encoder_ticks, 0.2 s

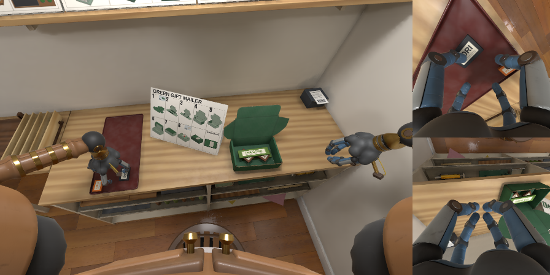R joints 106 64 -98 109 79 -77 -51, 485 -562 195, 22 28 -93, 56 75 36, 18, tips 0 -19 179, 18 0 178, 0 19 178, -19 0 179. L joints 84 75 -127 114 51 -73 50, 448 492 53, -2 18 -98, -100 -10 0, 90, tips 0 55 178, 58 0 180, 0 -54 179, -54 0 178. Torso joints 541. Base. Head 1 57. Camera 104 2 922, 54 1 -84, 2 -100 0
3259,2778,932,3291,2945,1167,1473,18,0,-19,179,18,0,178,0,19,178,-19,0,179,3005,2897,604,3342,2628,1221,2621,90,0,55,178,58,0,180,0,-54,179,-54,0,178,541,0,0,2048,2061,2699

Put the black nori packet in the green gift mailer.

3259,2778,932,3292,2945,1167,1473,19,0,-19,179,19,0,178,0,19,179,-19,0,179,3025,2888,622,3351,2680,1253,2584,90,0,55,178,56,0,179,0,-55,179,-55,0,179,542,0,0,2048,2061,2699
